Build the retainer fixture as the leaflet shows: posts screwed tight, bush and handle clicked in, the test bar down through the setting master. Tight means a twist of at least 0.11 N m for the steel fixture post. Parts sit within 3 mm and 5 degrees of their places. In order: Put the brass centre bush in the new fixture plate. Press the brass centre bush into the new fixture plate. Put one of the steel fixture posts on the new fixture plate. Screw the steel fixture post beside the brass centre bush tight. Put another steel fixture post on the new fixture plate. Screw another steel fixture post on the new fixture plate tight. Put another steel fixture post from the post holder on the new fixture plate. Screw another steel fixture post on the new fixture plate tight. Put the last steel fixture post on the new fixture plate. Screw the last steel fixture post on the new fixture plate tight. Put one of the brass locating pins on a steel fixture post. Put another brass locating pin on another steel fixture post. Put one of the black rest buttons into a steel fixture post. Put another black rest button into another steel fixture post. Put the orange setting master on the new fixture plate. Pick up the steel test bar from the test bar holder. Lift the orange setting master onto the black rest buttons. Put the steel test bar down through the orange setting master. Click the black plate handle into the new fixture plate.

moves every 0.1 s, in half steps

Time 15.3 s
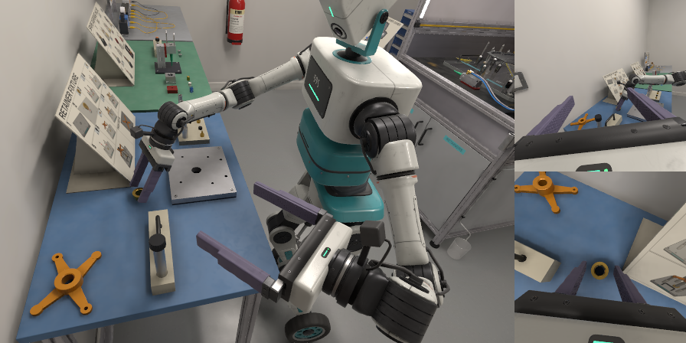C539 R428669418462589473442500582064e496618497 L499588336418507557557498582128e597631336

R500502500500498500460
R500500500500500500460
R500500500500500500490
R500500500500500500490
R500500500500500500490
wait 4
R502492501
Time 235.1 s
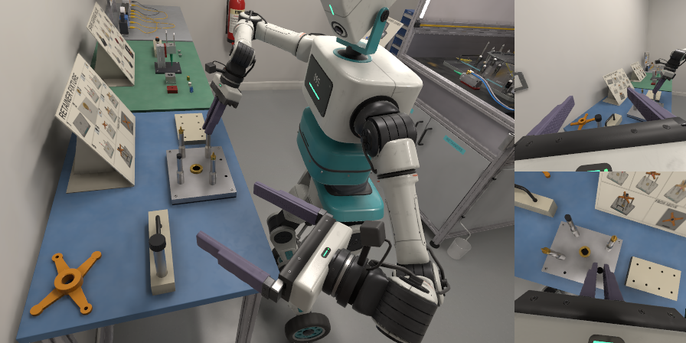C539 R472641469465592483456500590015e499578556 L499588336418507557557498582128e597631337

hold
hold
R500502500501498498518 L481514505500498496460
L458532510498494490460
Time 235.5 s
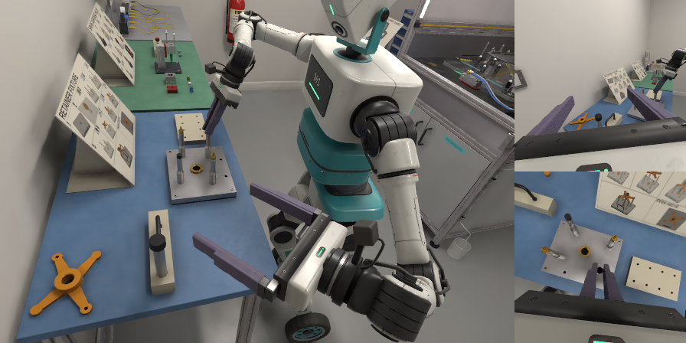C539 R472641469465592483456500590015e498578556 L496590337418509556556497583128e597631337

R500502500500500500500 L434548515495490487460
L419558519496488485460
L412564520495486482478
R497496501 L411566518495486481500
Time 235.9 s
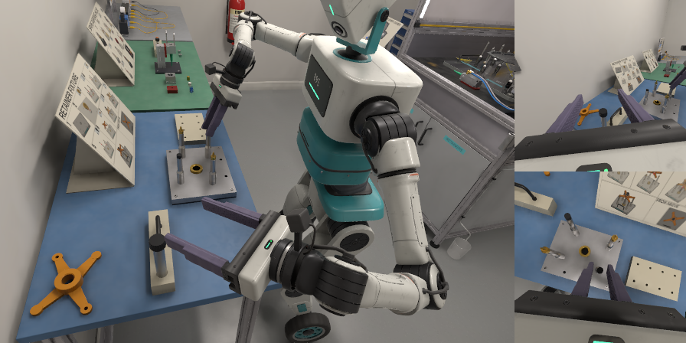C539 R472641469465592483456500590033e498578556 L479603341415522548548494588076e595629334

R498480505500506500500 L412566516495486481500
R496460514500512500500 L413568514494484480500
R489448539500518500500 L413568514493482475500
R482448566500524500500 L414568512492480473500e448438459
